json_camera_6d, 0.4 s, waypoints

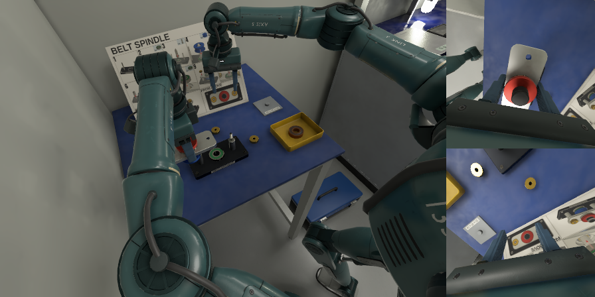R 5 -201 716, 10 63 77, -99 10 5, 58. L -89 -2 537, 12 62 77, -41 -68 61, 58. Base. Camera 545, -11 -63 -77
{"right": {"position": [0.005, -0.201, 0.716], "rotation": [0.042, 0.767, -0.641, -0.994, 0.095, 0.049], "gripper": 0.058}, "left": {"position": [-0.089, -0.002, 0.537], "rotation": [-0.905, 0.389, -0.170, -0.406, -0.677, 0.614], "gripper": 0.058}, "base": [0.000, 0.000, 0.000]}

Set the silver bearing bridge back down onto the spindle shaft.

{"right": {"position": [0.010, -0.220, 0.729], "rotation": [0.169, 0.753, -0.636, -0.981, 0.192, -0.033], "gripper": 0.058}, "left": {"position": [-0.049, -0.049, 0.564], "rotation": [-0.898, 0.401, -0.180, -0.422, -0.670, 0.610], "gripper": 0.048}, "base": [0.000, 0.000, 0.000]}
